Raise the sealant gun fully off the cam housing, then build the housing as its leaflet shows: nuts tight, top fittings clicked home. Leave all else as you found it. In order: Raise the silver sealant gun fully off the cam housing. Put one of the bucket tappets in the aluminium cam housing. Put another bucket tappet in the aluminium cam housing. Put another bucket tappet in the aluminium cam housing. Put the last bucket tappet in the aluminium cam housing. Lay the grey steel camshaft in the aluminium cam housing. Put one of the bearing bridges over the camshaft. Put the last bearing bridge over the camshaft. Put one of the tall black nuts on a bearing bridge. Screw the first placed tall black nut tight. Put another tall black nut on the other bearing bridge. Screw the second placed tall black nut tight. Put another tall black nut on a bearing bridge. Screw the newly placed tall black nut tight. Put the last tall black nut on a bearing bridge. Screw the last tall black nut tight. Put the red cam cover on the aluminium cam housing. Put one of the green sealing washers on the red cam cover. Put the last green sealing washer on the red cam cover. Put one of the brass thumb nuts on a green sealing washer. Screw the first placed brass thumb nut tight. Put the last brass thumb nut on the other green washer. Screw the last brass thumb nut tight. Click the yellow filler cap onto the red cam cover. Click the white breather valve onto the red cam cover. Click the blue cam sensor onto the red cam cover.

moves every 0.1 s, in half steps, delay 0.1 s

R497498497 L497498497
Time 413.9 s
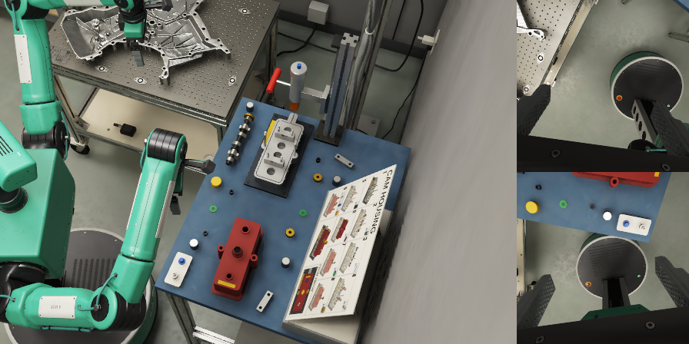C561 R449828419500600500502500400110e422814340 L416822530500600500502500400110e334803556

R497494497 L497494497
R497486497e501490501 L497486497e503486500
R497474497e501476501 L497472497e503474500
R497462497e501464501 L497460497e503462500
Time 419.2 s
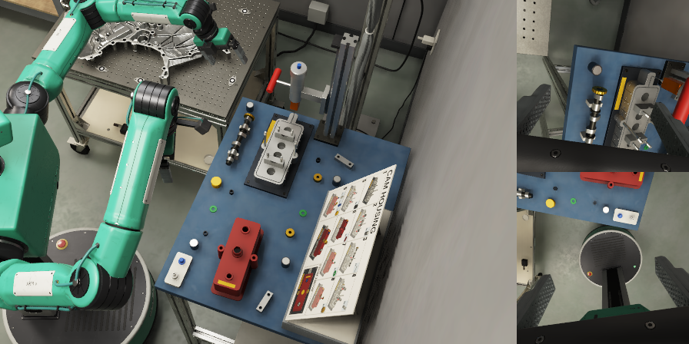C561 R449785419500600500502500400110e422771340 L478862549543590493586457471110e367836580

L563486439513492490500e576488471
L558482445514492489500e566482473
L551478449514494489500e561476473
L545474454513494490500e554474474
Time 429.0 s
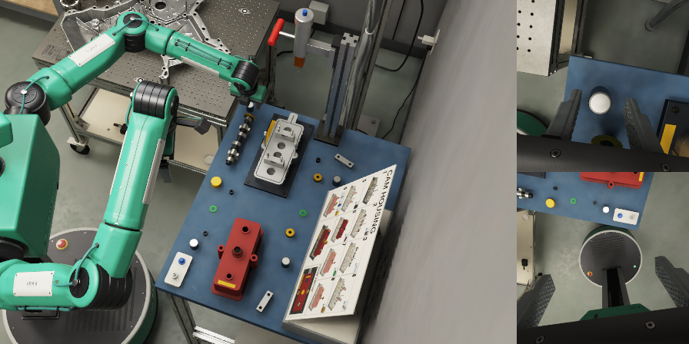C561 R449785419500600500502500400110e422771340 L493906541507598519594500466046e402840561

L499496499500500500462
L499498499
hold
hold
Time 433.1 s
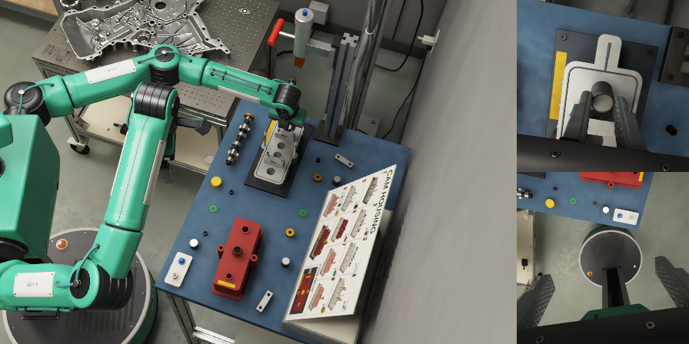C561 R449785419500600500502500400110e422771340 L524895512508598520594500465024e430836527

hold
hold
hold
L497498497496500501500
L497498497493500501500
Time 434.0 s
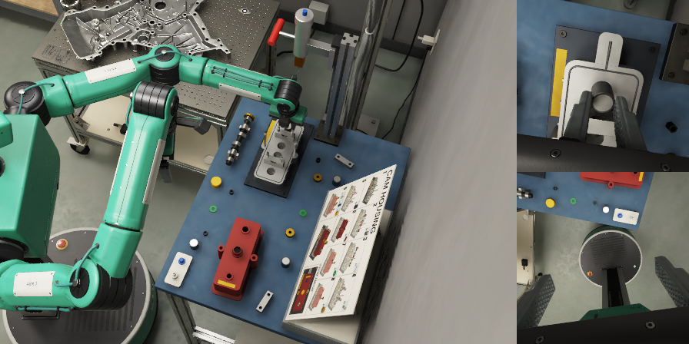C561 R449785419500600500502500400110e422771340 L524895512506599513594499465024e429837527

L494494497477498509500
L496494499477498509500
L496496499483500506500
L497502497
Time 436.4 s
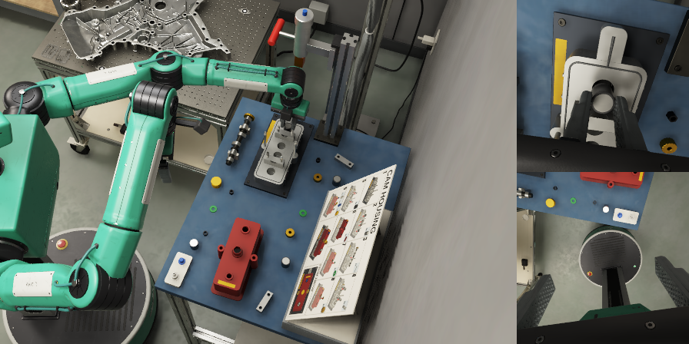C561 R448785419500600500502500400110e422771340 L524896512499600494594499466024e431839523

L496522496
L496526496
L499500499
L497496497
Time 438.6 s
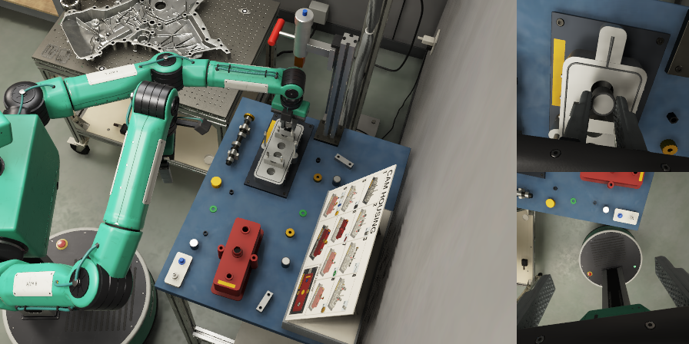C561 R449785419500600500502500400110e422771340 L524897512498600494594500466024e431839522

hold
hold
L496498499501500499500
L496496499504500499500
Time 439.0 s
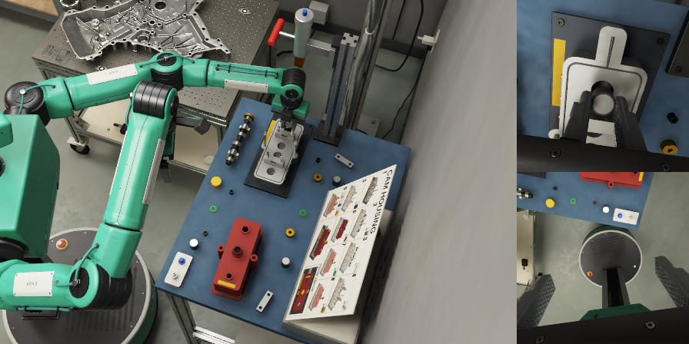C561 R448785419500600500502500400110e421771340 L524897512498600494594500466024e431839523

L496496499508500497500
L497496497513500496500
L496496499517500494500
L496494499518500493500
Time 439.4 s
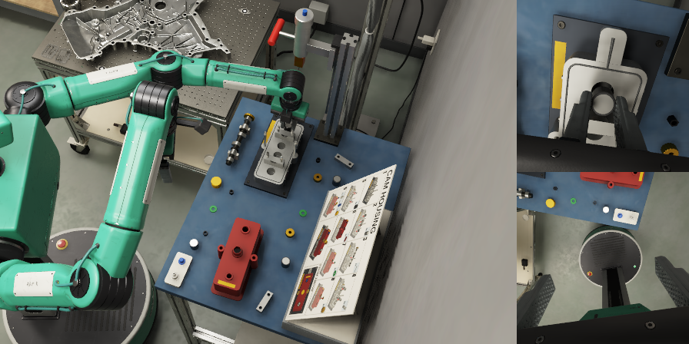C561 R449785419500600500502500400110e421771340 L524897512500600500594500466024e430839524

L496494499521500493500
L496494499523500491500
L496496499521500493500
L499502499
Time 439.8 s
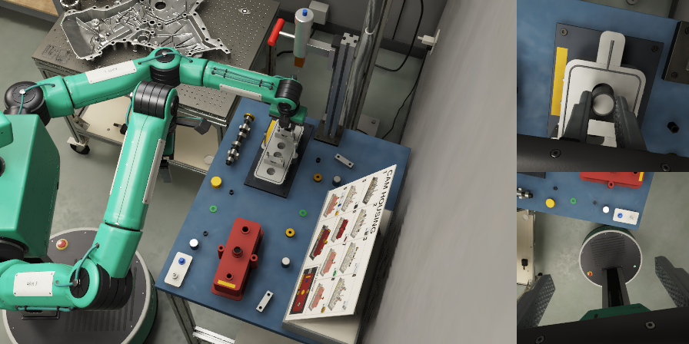C561 R449785419500600500502500400110e421771340 L523896512506599515594500466024e429839527

L497506497
L497508497
L497510497
L496514496
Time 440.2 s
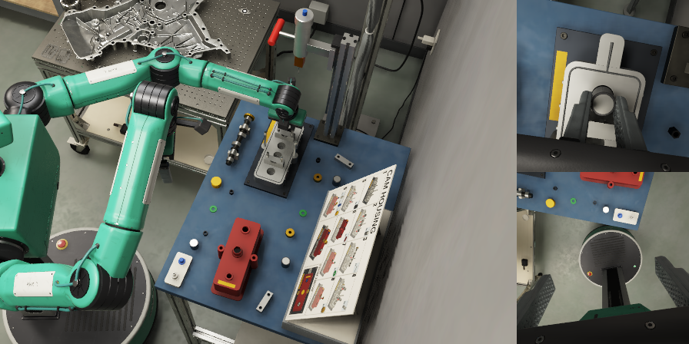C561 R449785419500600500502500400110e422771340 L524897513507598520594500466024e429839527

L496510496
L496506496
L496506496
L497508497
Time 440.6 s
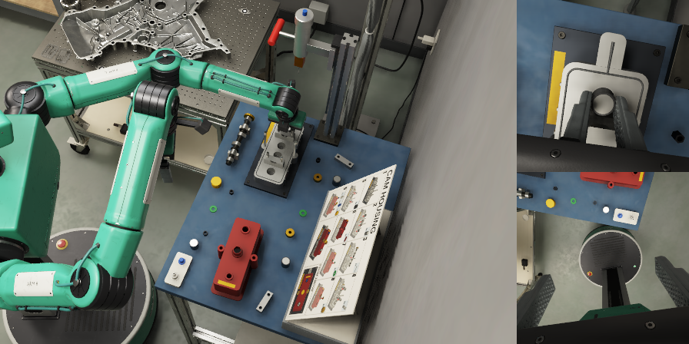C561 R449785419500600500502500400110e422771340 L524900513507598520594500466024e429841526

L497508497
L494508497
L494510497
L496508496
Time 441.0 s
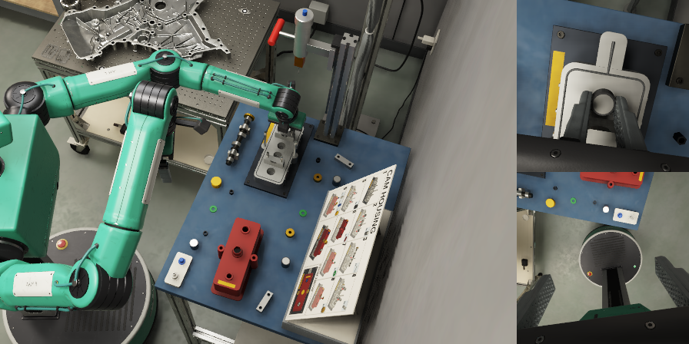C561 R448785419500600500502500400110e422771340 L524901513507598520594500466024e429841526

hold
L496506496
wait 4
L496508499
L496512499
L496514499
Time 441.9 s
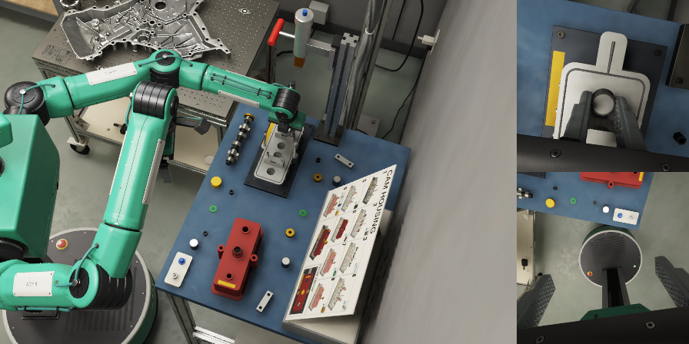C561 R448785419500600500502500400110e422771340 L524901513507598520594500466024e429841526

L496518499
L496520499
L496518499
hold
hold
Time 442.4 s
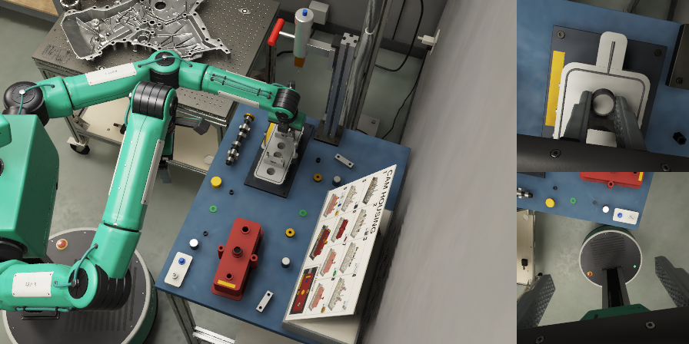C561 R448785418500600500502500400110e422771340 L524901513507598520594500466024e429841526

hold
L496516499
hold
L497514497
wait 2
L497518497
L496522499
L496526499e506508491
L497528497e503508491
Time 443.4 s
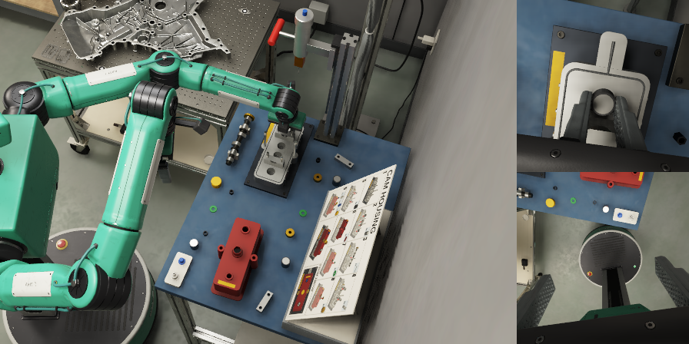C561 R448785419500600500502500400110e422771340 L524901513507598520594500466024e430841525

L497526497
hold
hold
hold
hold
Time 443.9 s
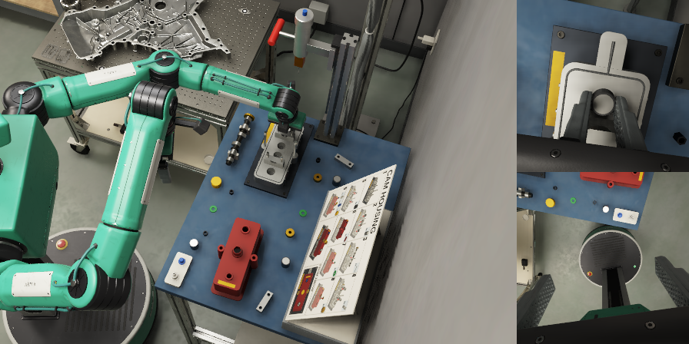C561 R448785419500600500502500400110e422771340 L524901513507598520594500466024e430841525

L497524497
L497522497
hold
L496522496
L496526496
L496530496
L496534496
L497538494
hold
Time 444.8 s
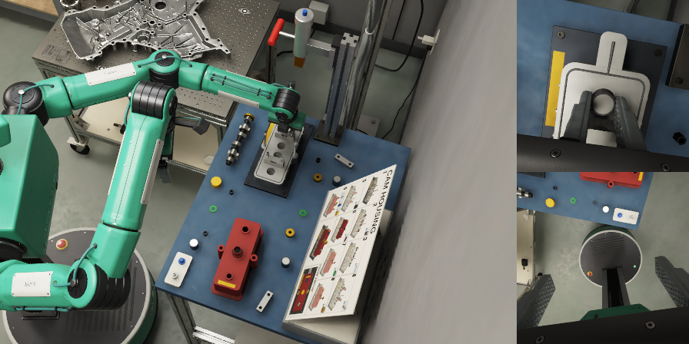C561 R448785418500600500502500400110e422771340 L524901513508598520594500466024e430841525

L496536496
hold
hold
hold
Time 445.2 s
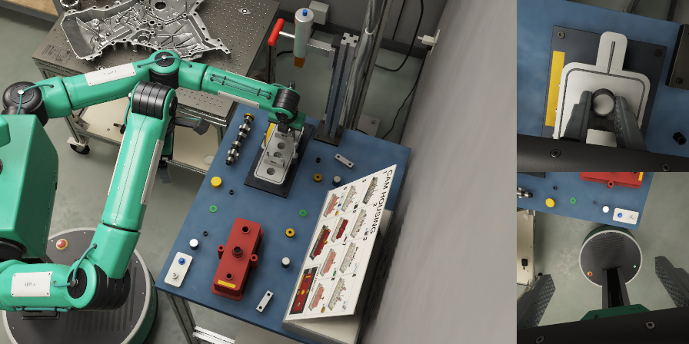C561 R448785418500600500502500400110e422771340 L524901513508598520594500466024e430841525

L497526497
L497518497
L496510499
L496504499499500501514
L496502499500500500510
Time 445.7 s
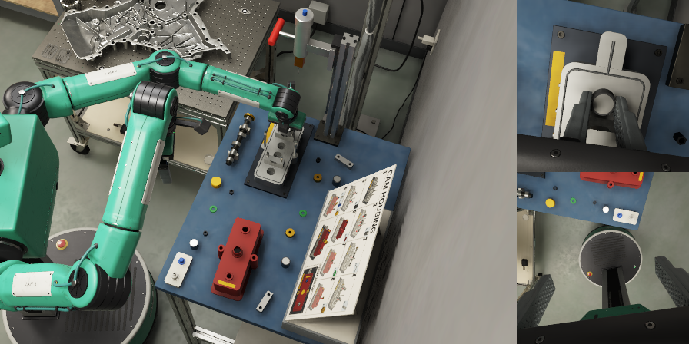C561 R449785419500600500502500400110e422771340 L524901513507598520594500466024e430841526

L496502499
hold
hold
hold
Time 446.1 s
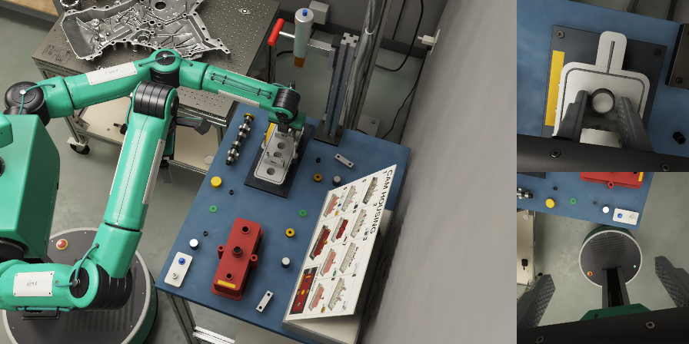C561 R449785419500600500502500400110e421771340 L524901512507598520594500466034e429841526

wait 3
L496498501
L494474500
L494444497
L490412487
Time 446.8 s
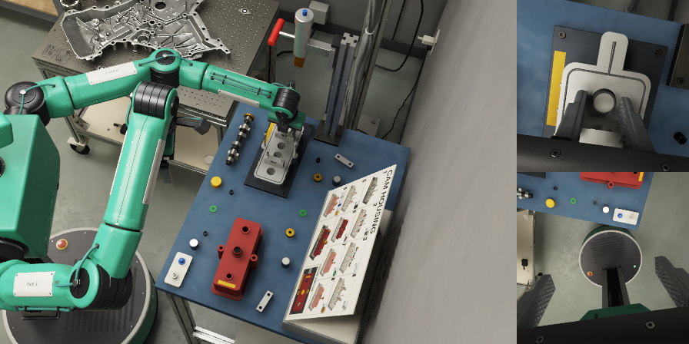C561 R449785419500600500502500400110e421771340 L523900513507598520594500466034e429840527

L481396479499500501500e503450503
L471394461
L462406445496500501500
L449426430496500501500
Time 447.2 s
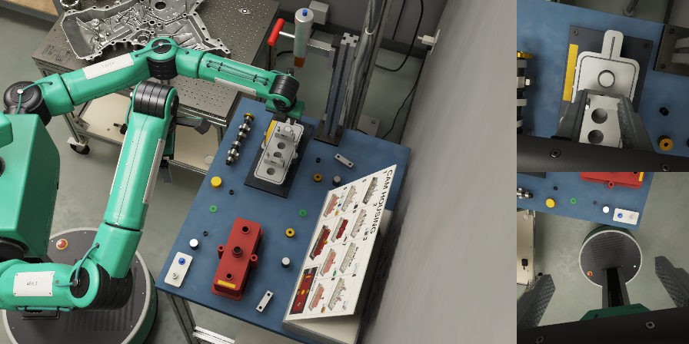C561 R448785419500600500502500400110e422771340 L520880509507598519594500466034e428831530

L439444423494498503512
L432466413494498503500e499494504
L426482407494500503500e499500501
L427500406494500503500e503510497
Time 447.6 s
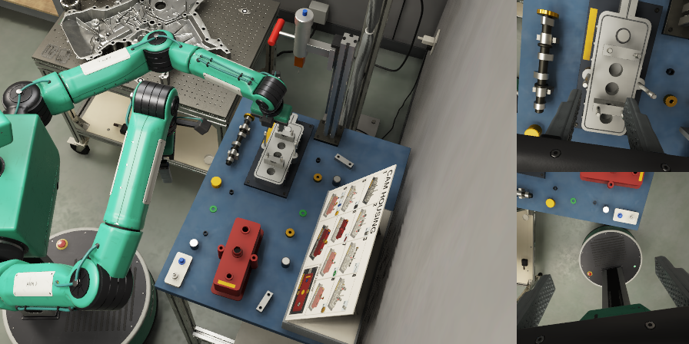C561 R449785419500600500502500400110e422771340 L508868493506599516594499466046e427827533

L429510407493500504500e507516490
L433514406493500504500e510514484
L432518404493500504500
L430520400494500503500
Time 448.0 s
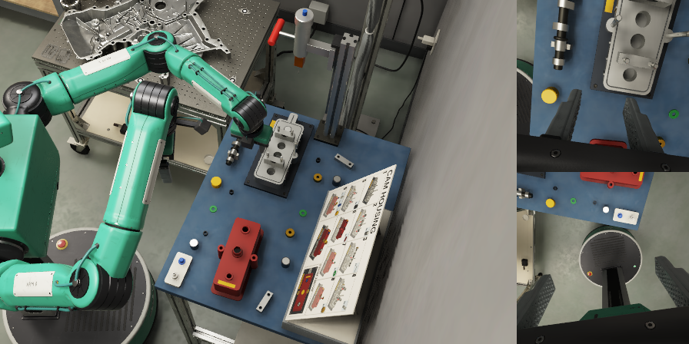C561 R449785419500600500502500400110e421771340 L494869474505599512594500466046e427829533

L432522401494500503500
L430528406494500503500
L432530407494500503500
L432532407494500503500e515522462
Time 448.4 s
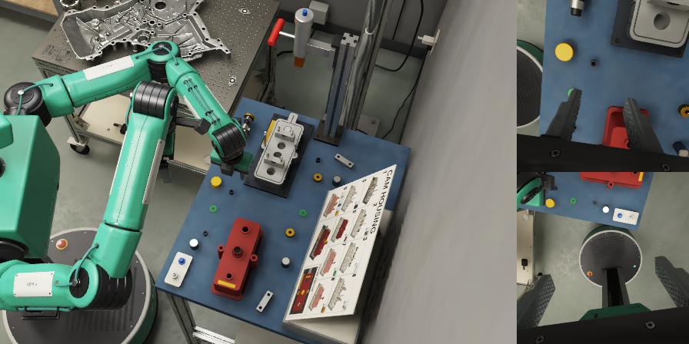C561 R448785419500600500502500400110e421771340 L480874454503600508594500466046e430834527

L432530407494500503500
L432526407494500503500
L432526407494500503500
L433528411493500501500
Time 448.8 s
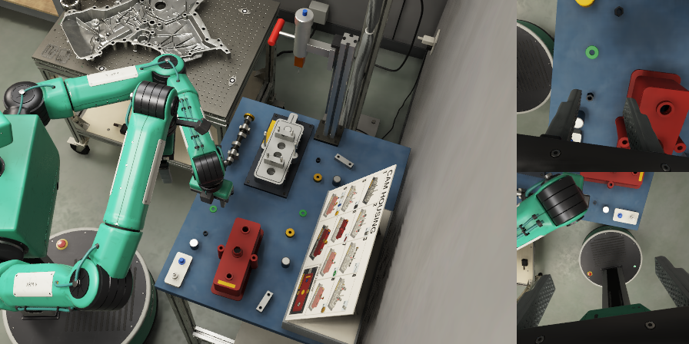C561 R449785419500600500502500400110e422771340 L466880434501600504594500466046e433839518

L436538420493500501500
L452544441
L467548462497500503500
L482540482
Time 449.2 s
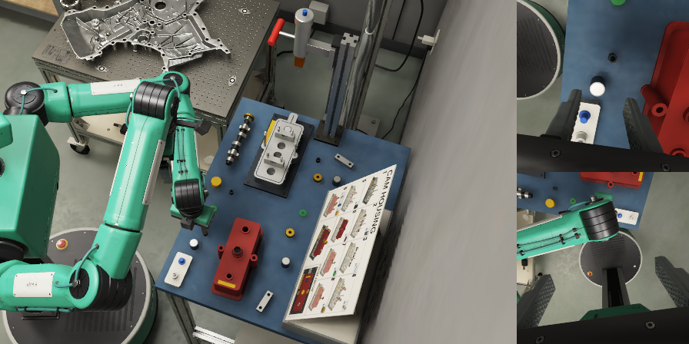C561 R449785418500600500502500400110e422771340 L454888418500600501594500466046e435845508

L491530494
L497514500499500499500
hold
hold
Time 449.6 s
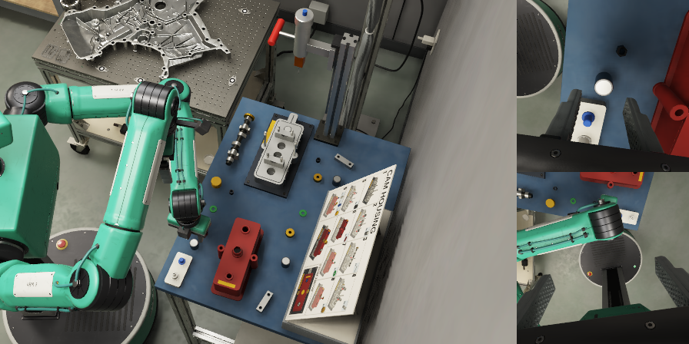C561 R449785418500600500502500400110e422771340 L452895416499600500594501466046e435850506

hold
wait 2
L500498503
hold
hold
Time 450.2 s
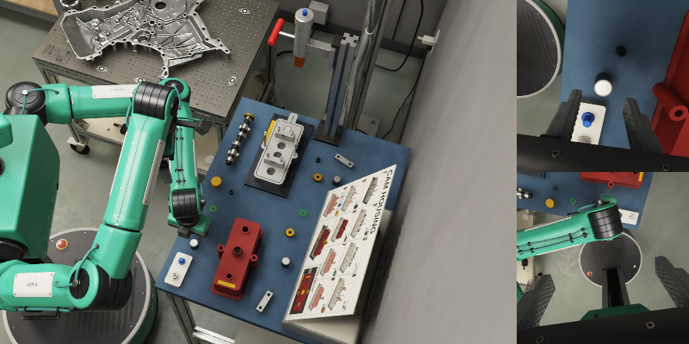C561 R449785418500600500502500400110e422771340 L452895416500600500594500466046e435850507

hold
L497518497e500502497
L497538494501500499500
L497546494
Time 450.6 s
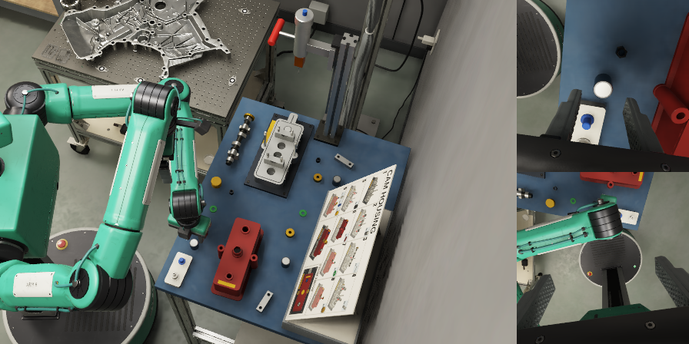C561 R449785418500600500502500400110e422771340 L452897416500600500594500466046e435850507

L496546496
L496534499500502500500
L497522500
L497510500
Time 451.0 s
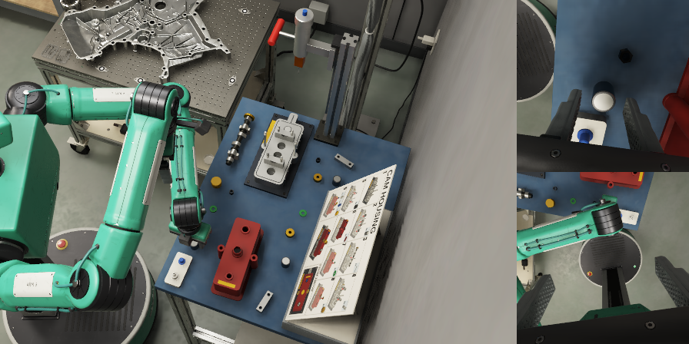C561 R449785418500600500502500400110e422771340 L452906415500600500594500466046e434854506

hold
hold
L500498500500500500460
L500498500500500500460
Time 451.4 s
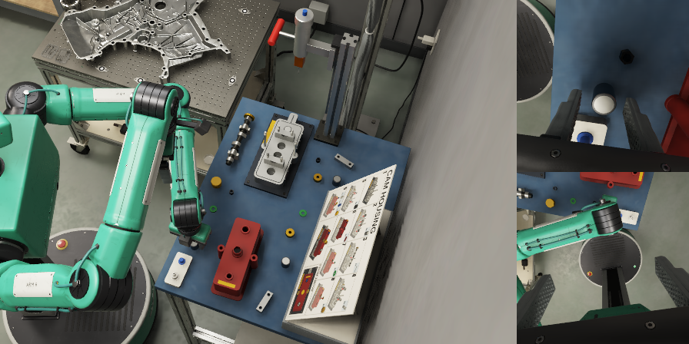C561 R449785418500600500502500400110e422771340 L452907415500600500594500466046e434855506

L497498500500500500460
L497498500499500499475
hold
hold
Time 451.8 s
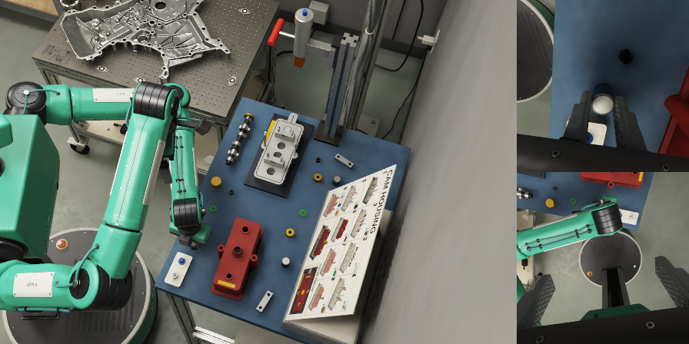C561 R449785418500600500502500400110e422771340 L452907415500600500594500466024e434855506

hold
L503470508
L511444520
L531434545
L551440568
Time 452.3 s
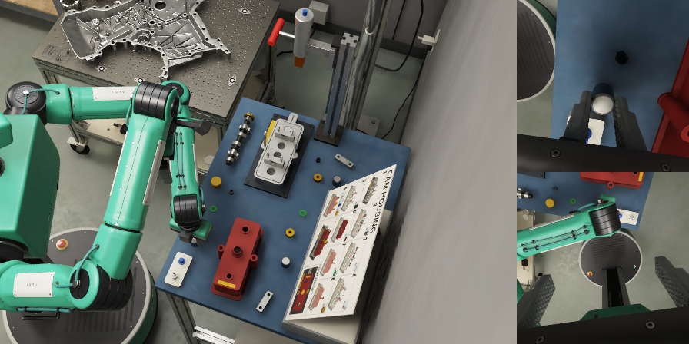C561 R449785418500600500502500400110e422771340 L453902417500600500594499466024e434852508

L564450583e490462555
L567460586
L567464589
L564466586
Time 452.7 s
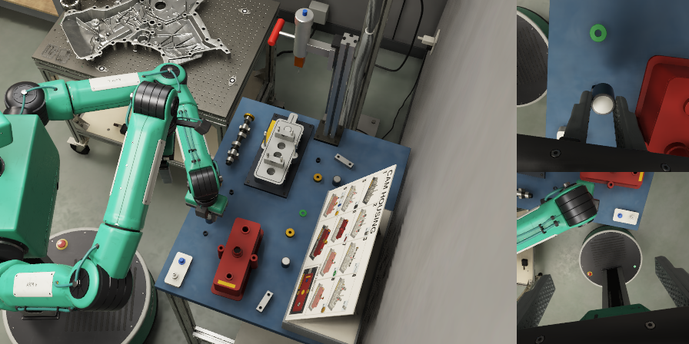C561 R449785419500600500502500400110e422771340 L466891433500600499594500466024e432845519

L564466586
L566466587503498500500
L567466586e490470527
L568466584
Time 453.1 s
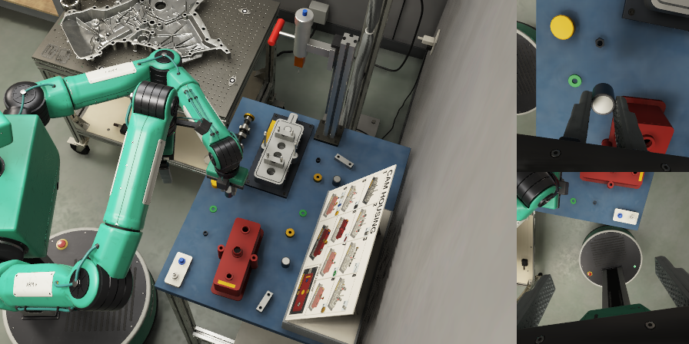C561 R449785419500600500502500400110e422771340 L480885451500600500594500466024e429841528

L568466584
L566470582
L568470584
L570474583
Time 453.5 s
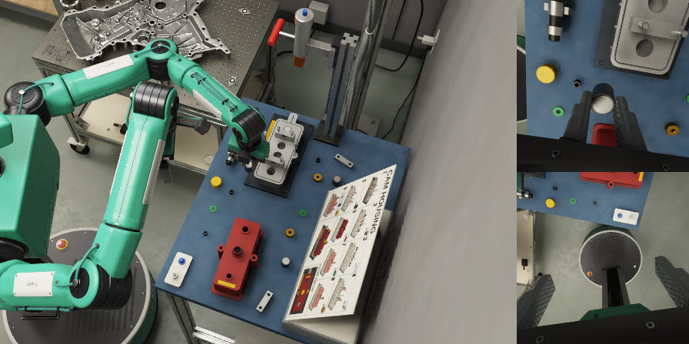C561 R449785419500600500502500400110e421771340 L494878469499600500594501466024e427836532

L568484582
L565494579
L557514570e513492479
L548530562
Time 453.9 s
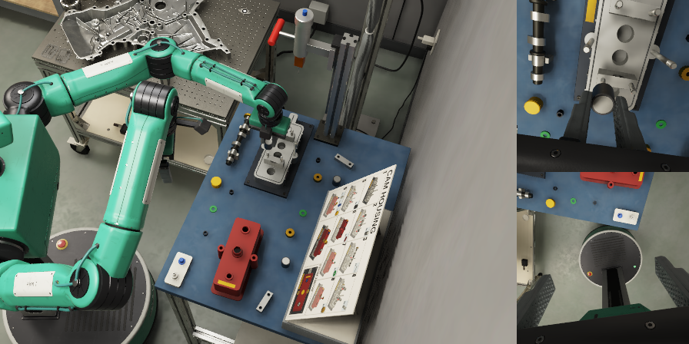C561 R449785419500600500502500400110e421771340 L509875486499600500594501466024e428833530

L534542545
L523550531
L511552517
L504548507
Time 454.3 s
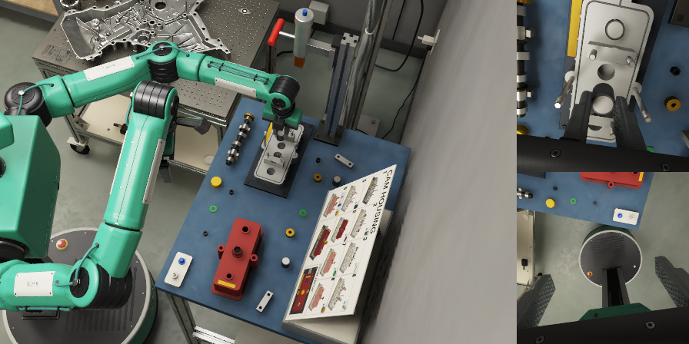C561 R449785419500600500502500400110e421772340 L517883497499600500594501466024e429835528

L500536500
L499528496
L499514496
L497506497
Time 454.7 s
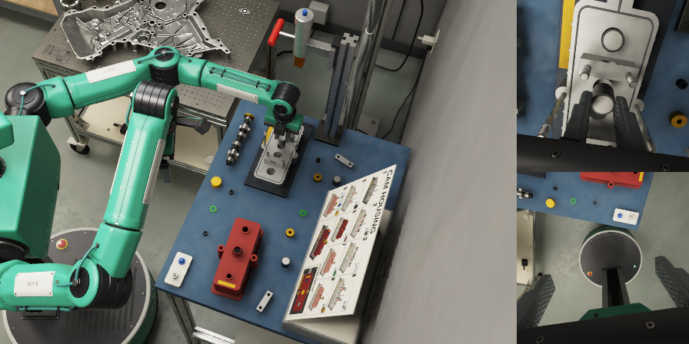C561 R449785419500600500502500400110e421772340 L518892498500600500594500466024e429839527

hold
L497500500
hold
hold
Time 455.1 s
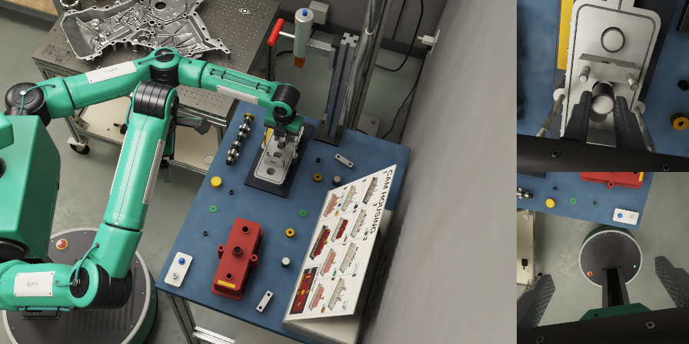C561 R449785419500600500502500400110e421772340 L518893498500600500594500466024e429840527

hold
hold
hold
L494496497
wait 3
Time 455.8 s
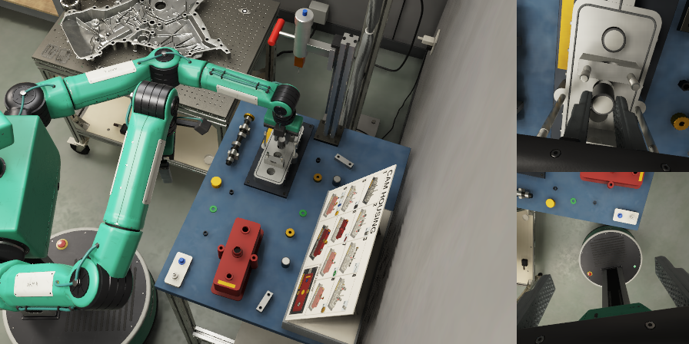C561 R449785419500600500502500400110e421772340 L518893498500600500594500466024e429840527

L497498497
L497502494499502499500
L497506494
L497506497
L496506499
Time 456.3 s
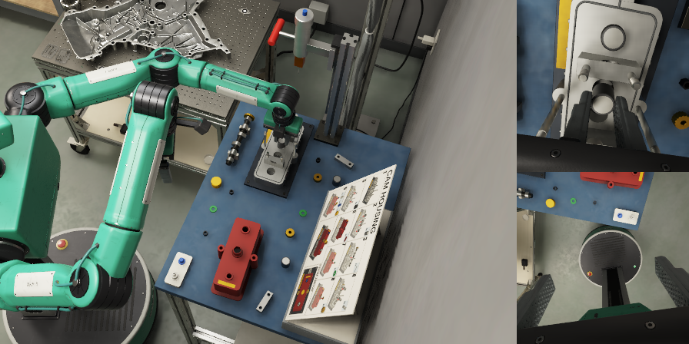C561 R449785419500600500502500400110e421772340 L518895498500600500594500465024e429840527

L496508499
L497508500
L497508500
L497510497
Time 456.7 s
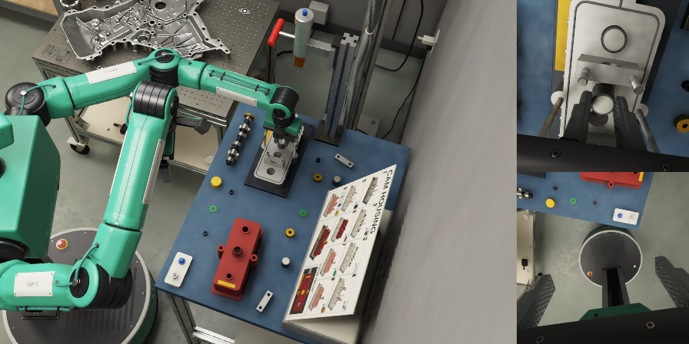C561 R448785419500600500502500400110e421772340 L518896498501600500594499466024e429841527

L497508497
L497506497
L497506497
L497508497
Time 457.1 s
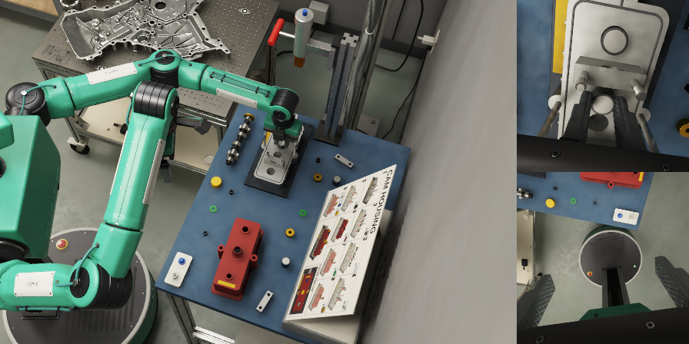C561 R449785419500600500502500400110e421772340 L518899498500600500594500466024e429842527

L496508499
L496508499
L497508497
hold
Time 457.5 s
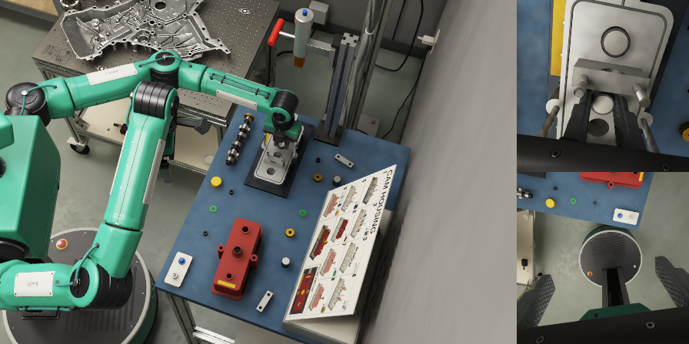C561 R449785419500600500502500400110e421772340 L518901498501600500594499465024e429844527

hold
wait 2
L499498499
hold
hold
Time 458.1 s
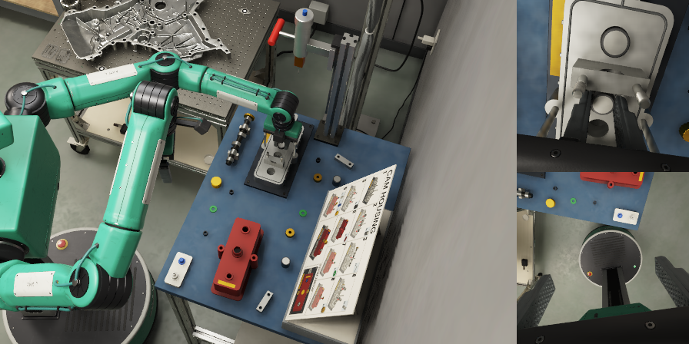C561 R449785419500600500502500400110e421772340 L518901498500600500594500465024e429844526

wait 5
L496498499500500500515
L496498499500500500510
hold
L499496499
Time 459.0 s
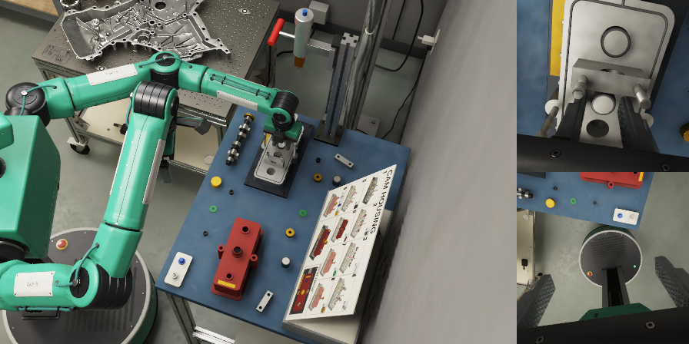C561 R449785419500600500502500400110e421772340 L518901498500600500594500465034e429844527

L499490499
L496470499
L492446500
L487418501500498500500
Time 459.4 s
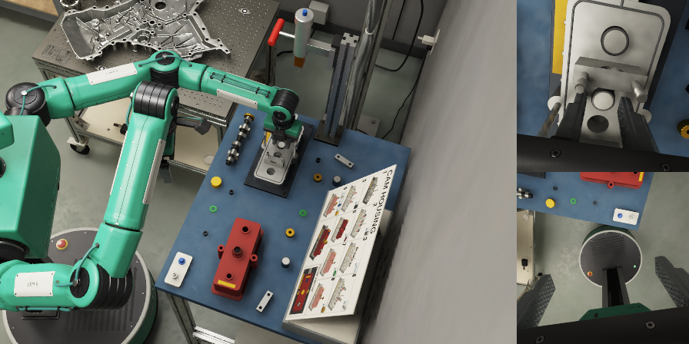C561 R449785419500600500502500400110e421772340 L518898498500600500594500465034e429843527

L479400504
L470392507500496500500e490454524
L463396509e487454527
L460396512501494501500e486458526
